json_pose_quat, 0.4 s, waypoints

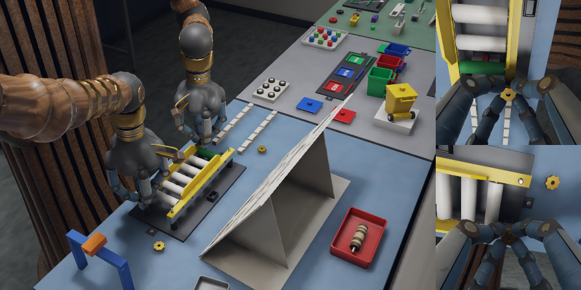R 352 -144 82, 0 0 -100, -56 -83 0, 19, tips 0 -19 179, 20 0 178, 1 19 178, -19 1 178. L 350 110 82, 0 0 -100, -65 -76 0, 19, tips 0 18 179, 19 -1 178, -2 -20 179, -20 1 179. Base. Camera 917 -655 827, -43 64 -63, 84 54 -3
{"right": {"position": [0.352, -0.144, 0.082], "rotation": [0.002, -0.956, 0.293, 0.002], "gripper": 0.019, "thumb": [0.000, -0.019, 0.179], "index": [0.020, 0.000, 0.178], "middle": [0.001, 0.019, 0.178], "ring": [-0.019, 0.001, 0.178]}, "left": {"position": [0.350, 0.110, 0.082], "rotation": [0.002, -0.937, 0.349, -0.001], "gripper": 0.019, "thumb": [0.000, 0.018, 0.179], "index": [0.019, -0.001, 0.178], "middle": [-0.002, -0.020, 0.179], "ring": [-0.020, 0.001, 0.179]}, "base": [0.000, 0.000, 0.000]}

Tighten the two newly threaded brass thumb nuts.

{"right": {"position": [0.351, -0.145, 0.083], "rotation": [0.001, -0.736, 0.677, 0.000], "gripper": 0.004, "thumb": [0.000, -0.006, 0.172], "index": [0.004, 0.002, 0.169], "middle": [0.000, 0.002, 0.169], "ring": [-0.003, -0.001, 0.169]}, "left": {"position": [0.350, 0.111, 0.083], "rotation": [0.003, -0.696, 0.718, 0.000], "gripper": 0.004, "thumb": [0.000, 0.005, 0.172], "index": [0.003, 0.000, 0.169], "middle": [0.000, 0.000, 0.169], "ring": [-0.002, 0.000, 0.169]}, "base": [-0.001, 0.000, -0.001]}
